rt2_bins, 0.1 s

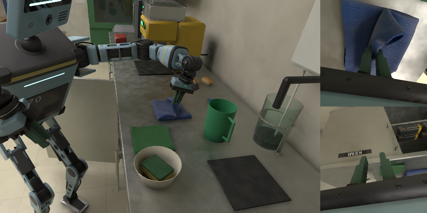R 423 -184 130, 29 37 -89, -78 62 0, 26. L 565 388 48, -18 -18 -97, -69 -67 26, 11. Camera 944 -434 568, -42 74 -52, 85 53 8

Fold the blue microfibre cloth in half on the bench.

0 128 128 128 128 128 128 194 128 128 128 128 127 128 180
